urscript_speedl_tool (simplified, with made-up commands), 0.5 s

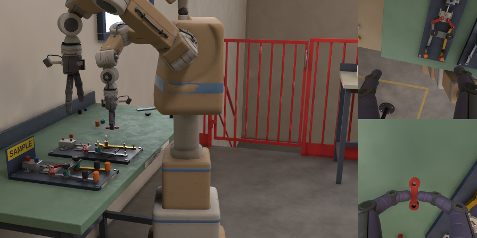R -287 564 1832, 0 100 0, 8 0 -100, 7, tips 0 -18 130, 0 7 130. L -315 320 1310, 0 100 0, 3 0 100, 126, tips 0 75 146, 0 -74 147. Base. Camera 1472, 0 27 96, 100 0 0

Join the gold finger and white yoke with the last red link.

right: speedl(in_tool([-0.122, 0.208, 0.008, 0.01, 0.00, -0.94]), a=5)
right: rq_move(255)
right: set_thumb([0.000, 0.000, 0.000])
right: set_index([0.000, 0.000, 0.000])
left: speedl(in_tool([0.000, -0.001, 0.001, 0.00, 0.00, 0.00]), a=5)
left: rq_move(0)
left: set_thumb([0.000, 0.000, 0.000])
left: set_index([0.000, 0.000, 0.000])
set_base([0.000, 0.000, 0.000])
